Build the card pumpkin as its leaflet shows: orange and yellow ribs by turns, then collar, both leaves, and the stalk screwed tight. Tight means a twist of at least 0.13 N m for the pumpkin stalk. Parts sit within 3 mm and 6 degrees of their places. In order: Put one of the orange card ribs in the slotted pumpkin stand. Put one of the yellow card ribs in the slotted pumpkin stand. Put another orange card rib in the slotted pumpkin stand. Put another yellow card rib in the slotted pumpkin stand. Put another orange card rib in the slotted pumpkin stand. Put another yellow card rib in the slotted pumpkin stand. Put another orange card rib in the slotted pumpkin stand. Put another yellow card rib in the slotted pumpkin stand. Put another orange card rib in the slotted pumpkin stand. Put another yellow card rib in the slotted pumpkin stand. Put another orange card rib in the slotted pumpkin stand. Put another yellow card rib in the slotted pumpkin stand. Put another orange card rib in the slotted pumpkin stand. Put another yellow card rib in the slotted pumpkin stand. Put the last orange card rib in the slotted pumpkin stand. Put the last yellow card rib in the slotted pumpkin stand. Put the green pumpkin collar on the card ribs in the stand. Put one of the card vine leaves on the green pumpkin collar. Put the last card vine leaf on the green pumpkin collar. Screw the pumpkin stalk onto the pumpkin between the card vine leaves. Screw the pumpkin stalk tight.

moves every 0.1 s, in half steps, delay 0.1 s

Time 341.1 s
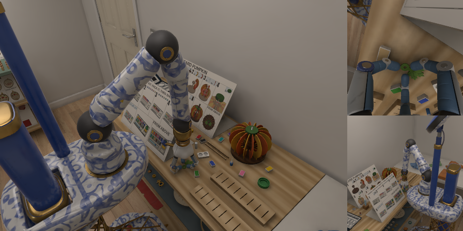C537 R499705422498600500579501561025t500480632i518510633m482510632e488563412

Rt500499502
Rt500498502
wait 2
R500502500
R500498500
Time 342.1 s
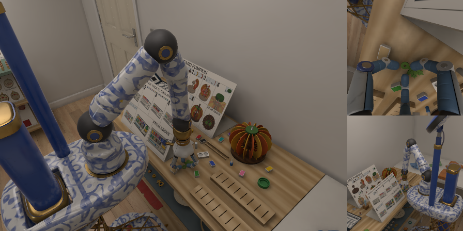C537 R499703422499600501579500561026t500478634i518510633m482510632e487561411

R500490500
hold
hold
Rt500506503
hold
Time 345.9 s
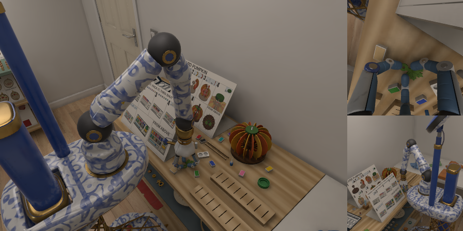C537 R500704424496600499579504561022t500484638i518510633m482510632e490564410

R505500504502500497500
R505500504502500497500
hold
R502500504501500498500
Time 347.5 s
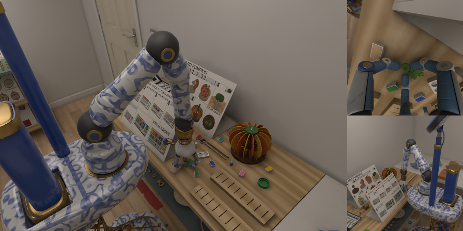C537 R501704424499600501579500561025t500480633i519510633m482510632e489563411

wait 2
R500502500i500499500
R500504500
R500504500
R501504498
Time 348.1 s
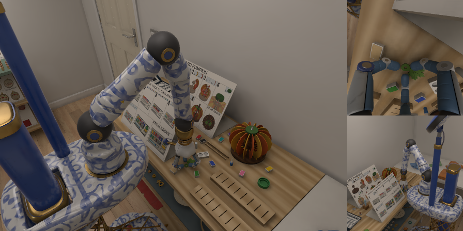C537 R501705424499600501579500561025t500479632i518511633m482510632e489563412

R503504500
hold
R500500500
hold
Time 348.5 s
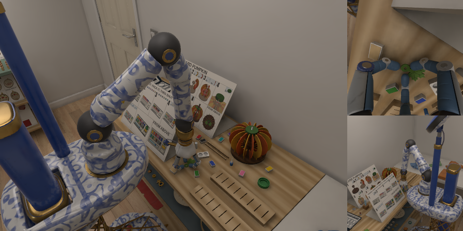C537 R502706424499600501579500561025t500479632i518510633m482510632e490564412

R500500500
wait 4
R500500500
R499502502
hold
R499502502
R500502500
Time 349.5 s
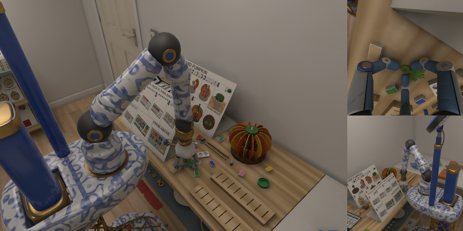C537 R501706424499600501579500561025t500479632i518510633m482510632e490564413

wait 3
Ri500501500
hold
hold
R500502500
R498502499
R498502499
R498504499i500499501m499500501
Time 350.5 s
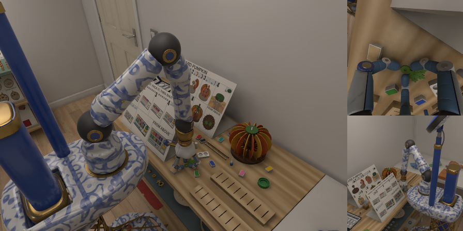C537 R501706424499600501579500561025t500479632i518511632m483510632e490565413

hold
Rt500499501
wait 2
R501504498500500500500i501500501
Rm498500501
Ri501500501
R498504499
hold
Rt500502501i499499501m501499501
Rt500504501i496498501m504498501
hold
Rt500504500i496497500m504498500
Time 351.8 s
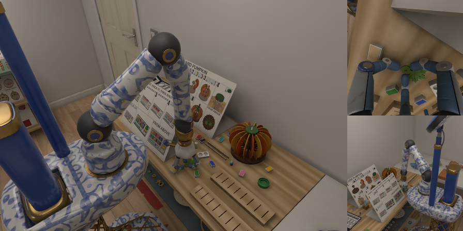C537 R501706424499600501579500561022t500481632i517510632m483510632e490565413

Rt500504500i496497500m504498500
Ri498499500m502499500
R500504500t500504500i500501500m500501500
Rt500500499i498499499m502499499
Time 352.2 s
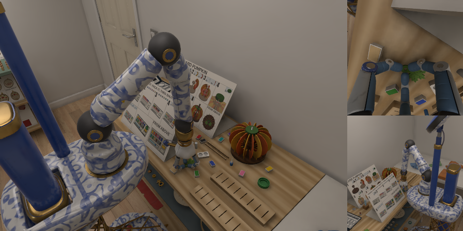C537 R501706424499600501579500561015t500486633i514508633m486508632e490565413

Rt500501498i495497497m505497497
hold
R500502500t500502499
R498500499i495498498m505498498
R498496499
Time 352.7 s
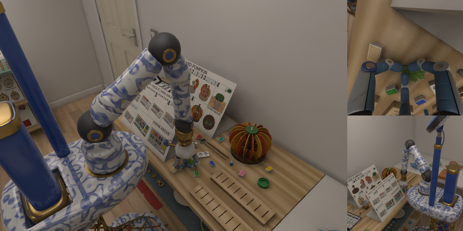C537 R501707424499600501579500561014t500485632i514507632m486507632e490565413

R498492499
R500488500
R502486501
R500484500
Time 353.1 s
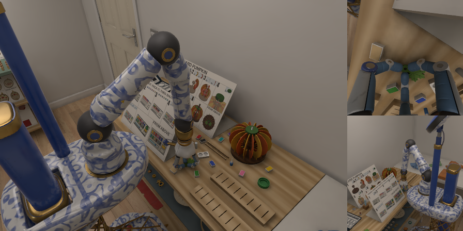C537 R501705424499600501579500561014t500486632i514507632m486507632e489563412

R500482500
R502480501
R502480501
R500486500
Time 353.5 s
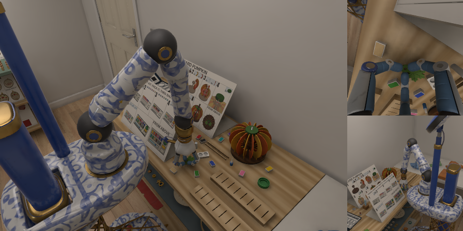C537 R501701424499600501579500561014t500486632i514507632m486507632e487560408

R498492499
hold
hold
hold
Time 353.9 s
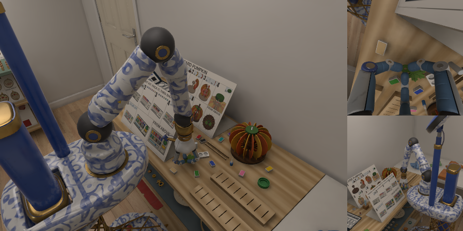C537 R501699424499600501579500561014t500486632i514507632m486507632e486559407

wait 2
R500490500
R500480500
R501464498e482478467
R503450500e471470455
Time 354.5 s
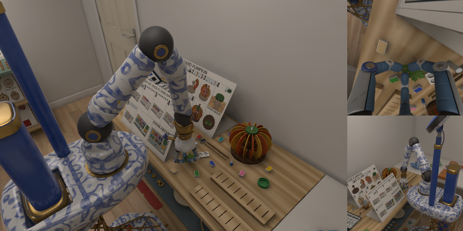C537 R501697424499600501579500561014t500486632i514507632m486507632e485557405

R509434501500496500500e460464449
R515424503500490500500
R522430504500480500500
R529444504502472501500
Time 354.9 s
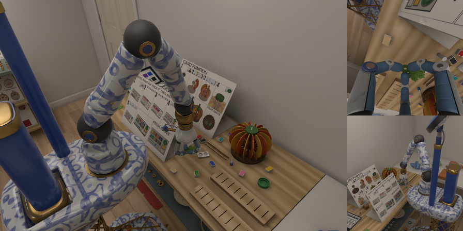C537 R503683424500600501577500563014t500486632i514507632m486507632e476550395

R535458506500468503500
R539468508499468502500
R539474511500468500500
R539476511500468500500
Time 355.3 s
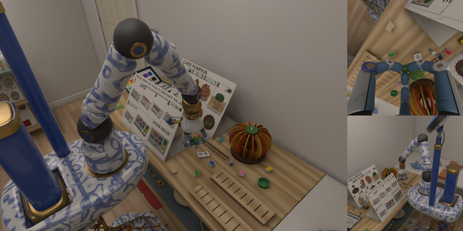C537 R511672425499600501561500579014t500486632i514507632m487507632e473548389

R539478511500468500500
R539478511500468500500
R537480510500468500500
R537480507501468498500
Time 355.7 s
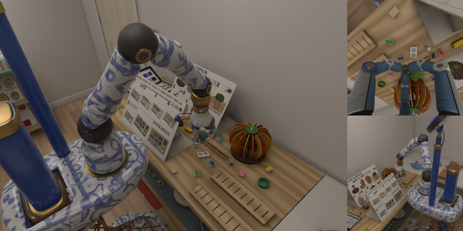C537 R519667428498600500539500592014t500486632i514507632m487507632e476550387

R537480507501468498500
R536480509500468500500
R537482510500468500500e524520488
R540484509500468500500e524522488
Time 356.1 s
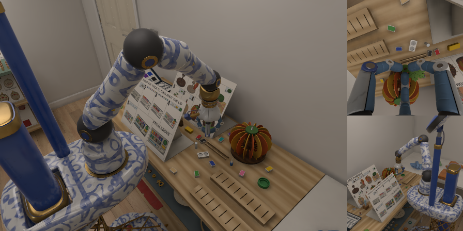C537 R527663430498600500515500599014t500486632i514507632m487507632e480553384

R541486508500468500500e525522493
R539488511500470500500e524522495
R539488511501470498500
R540488509501468498500
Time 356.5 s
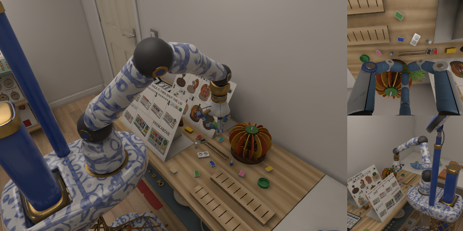C537 R536660432498600500491500600014t500486632i514507632m487507632e485558382

R540490506498468499500
R538492505498468499500
R537492507501468498500
R537492507501468498500
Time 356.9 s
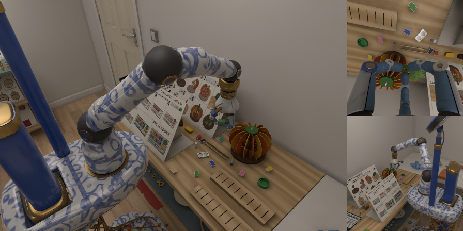C537 R545657434498600499467500594014t500486632i514507632m487507632e491564383

R539492508500468500500
R539494511500470500500t500502499i494499497
R542496510501470498500
R541498508500468497500
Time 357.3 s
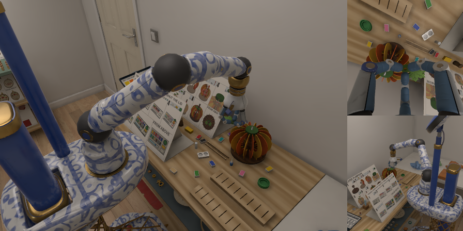C537 R554656436498600499445499583014t500486632i514507632m487507632e496570384

R541498508500468497500
R540498509500468500500
R539498511500468500500
R540498509500470497500
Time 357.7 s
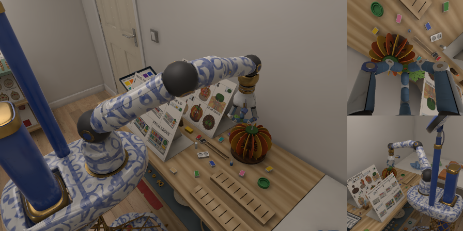C537 R563655437498600499426499567014t500486632i513508632m487507633e501577388

R540498509500470497500
R537504510501468498500
R535516510501472498500
R529526508500476497500
